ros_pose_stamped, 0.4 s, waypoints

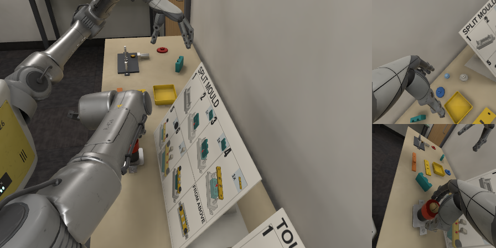R 415 138 75, 1 0 -100, 25 97 0, 64, tips 12 11 134, 26 91 136, 7 92 136, -11 44 65. L 494 460 245, 0 0 -100, -100 0 0, 104, tips 9 10 133, 25 -112 135, 7 -113 135, -11 -113 131. Camera 602 -385 625, -4 75 -66, 100 8 4
right_pose: {position: {x: 0.4149, y: 0.1378, z: 0.0747}, orientation: {x: 0.128, y: 0.992, z: 0.002, w: 0.003}}
right_gripper: {position: 0.0640}
right_thumb: {thumb_x: 0.0121, thumb_y: 0.0113, thumb_z: 0.1341}
right_index: {index_x: 0.0258, index_y: 0.0911, index_z: 0.1358}
right_middle: {middle_x: 0.0071, middle_y: 0.0921, middle_z: 0.1356}
right_ring: {ring_x: -0.0107, ring_y: 0.0437, ring_z: 0.0654}
left_pose: {position: {x: 0.4940, y: 0.4598, z: 0.2450}, orientation: {x: 0.707, y: -0.707, z: 0.000, w: 0.001}}
left_gripper: {position: 0.1037}
left_thumb: {thumb_x: 0.0088, thumb_y: 0.0099, thumb_z: 0.1331}
left_index: {index_x: 0.0249, index_y: -0.1125, index_z: 0.1348}
left_middle: {middle_x: 0.0065, middle_y: -0.1126, middle_z: 0.1353}
left_ring: {ring_x: -0.0114, ring_y: -0.1133, ring_z: 0.1313}

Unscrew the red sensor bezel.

right_pose: {position: {x: 0.4144, y: 0.1381, z: 0.0753}, orientation: {x: 0.165, y: 0.986, z: -0.001, w: 0.001}}
right_gripper: {position: 0.0663}
right_thumb: {thumb_x: 0.0121, thumb_y: 0.0106, thumb_z: 0.1341}
right_index: {index_x: 0.0256, index_y: 0.0926, index_z: 0.1358}
right_middle: {middle_x: 0.0071, middle_y: 0.0920, middle_z: 0.1358}
right_ring: {ring_x: -0.0107, ring_y: 0.0435, ring_z: 0.0707}
left_pose: {position: {x: 0.4941, y: 0.4600, z: 0.2449}, orientation: {x: 0.707, y: -0.707, z: 0.000, w: 0.001}}
